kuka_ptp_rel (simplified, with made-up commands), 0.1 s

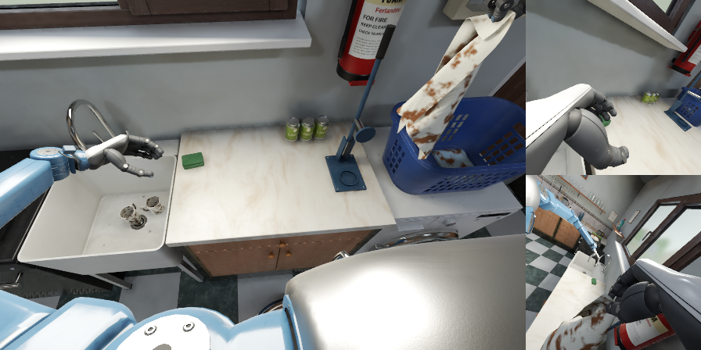R joints 74 67 -35 103 123 -87 -30, 599 -340 1595, 7 24 -97, 25 94 25, 0, tips 20 60 177, 30 82 177, 5 80 179, -18 75 173, -39 78 155. L joints 47 73 -73 69 161 -56 -37, 673 532 1119, -15 -80 -58, -98 18 1, 75, tips 22 -18 176, 30 -115 178, 5 -115 178, -18 -116 173, -39 -119 155. Torso joints 651. Camera 122 185 1791, 56 -5 -82, -9 -100 0

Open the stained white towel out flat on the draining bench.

R: PTP_REL {A1 0.18, A2 -0.63, A3 -0.49, A4 2.92, A5 -2.43, A6 2.73, A7 4.49}
L: GRIP(75.9)
